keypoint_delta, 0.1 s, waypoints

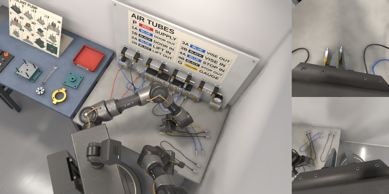R 213 1413 297, 47 88 -6, -12 0 -99, 28. L 173 1675 613, -54 84 3, 6 0 100, 12. Base. Camera 1692, 4 90 44, 100 -5 0

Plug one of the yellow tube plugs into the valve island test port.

R500500501 L532434494511505495509505519 B500500500
